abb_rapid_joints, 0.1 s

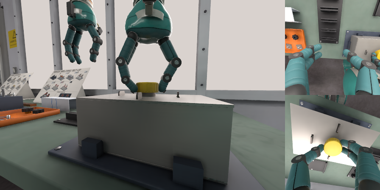R joints 148 40 -92 107 -60 76 170, 379 45 120, 1 1 -100, -20 98 1, 40, tips 0 -29 145, 12 28 146, -12 29 146. L joints 149 85 -96 106 -62 99 -46, 456 263 211, 2 3 -100, -13 -99 -4, 55, tips 0 37 145, 12 -36 147, -12 -36 147. Torso joints 376. Base. Head 11 4. Camera 184 18 115, 98 19 -8, 19 -98 0
T_ROB_R: MoveAbsJ [147.5,40.4,-91.7,107.0,-60.2,76.0,170.2], vmax, fine, tool0;
T_ROB_R: g_MoveTo 40.4;
T_ROB_R: Set_thumb [0.0,-29.3,144.7];
T_ROB_R: Set_index [11.5,27.5,146.3];
T_ROB_R: Set_middle [-11.5,29.0,146.0];
T_ROB_L: MoveAbsJ [149.2,84.9,-95.5,106.1,-62.4,99.2,-46.0], vmax, fine, tool0;
T_ROB_L: g_MoveTo 55.4;
T_ROB_L: Set_thumb [0.0,36.7,145.3];
T_ROB_L: Set_index [11.5,-35.8,146.7];
T_ROB_L: Set_middle [-11.5,-35.9,146.5];
Set_torso [376.1];
Set_base [0.0,0.0,0.0];
Set_head [11.1,4.5];

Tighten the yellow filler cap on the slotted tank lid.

T_ROB_R: MoveAbsJ [148.8,41.1,-90.5,106.0,-58.5,78.0,169.5], vmax, fine, tool0;
T_ROB_R: g_MoveTo 46.8;
T_ROB_R: Set_thumb [0.0,-33.3,144.7];
T_ROB_R: Set_index [11.5,32.5,146.3];
T_ROB_R: Set_middle [-11.5,32.9,146.1];
T_ROB_L: MoveAbsJ [149.3,84.9,-95.5,106.2,-62.4,99.2,-45.9], vmax, fine, tool0;
T_ROB_L: g_MoveTo 56.3;
T_ROB_L: Set_thumb [0.0,36.9,145.3];
T_ROB_L: Set_index [11.5,-36.0,146.8];
T_ROB_L: Set_middle [-11.5,-36.5,146.5];
